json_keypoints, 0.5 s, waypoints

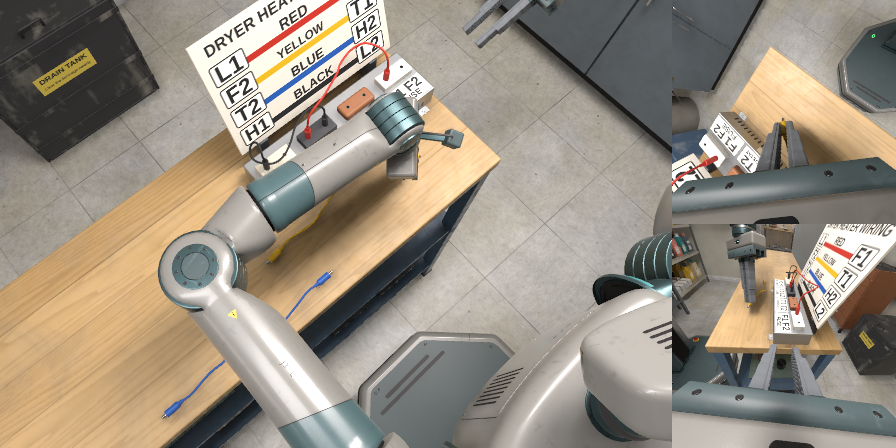R 589 -461 107, 15 83 -53, 98 -18 0, 28. L 503 -201 65, 5 -36 -93, -68 67 -29, 11. Base. Camera 248 229 1008, 25 -23 -94, -68 -73 0
{"right": {"points": [571.1, -560.9, 171.1, 566.0, -456.4, 107.5, 612.9, -465.1, 107.5]}, "left": {"points": [497.1, -157.1, 177.2, 492.1, -190.3, 61.0, 513.0, -210.7, 69.9]}, "base": [0.0, 0.0, 0.000]}

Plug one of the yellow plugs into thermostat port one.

{"right": {"points": [571.0, -560.8, 171.3, 565.8, -456.4, 107.8, 612.7, -465.0, 107.7]}, "left": {"points": [494.9, -205.4, 194.1, 520.3, -223.3, 77.8, 528.8, -240.4, 84.0]}, "base": [0.0, -0.3, 0.000]}
